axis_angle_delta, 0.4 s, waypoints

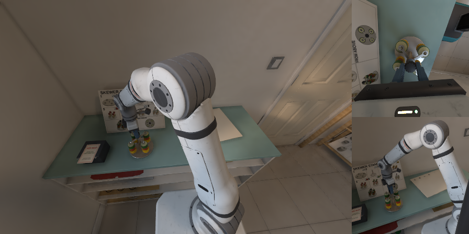R 438 325 151, 0 0 -100, -96 -27 0, 30. Base. Camera 6 143 671, 72 -6 -69, -9 -100 0

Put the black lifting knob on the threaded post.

position: 0.0 0.0 0.0; rotation: 0.00 0.00 -1.00 43.4; gripper: 0.0
base: 0.0 0.0 0.0
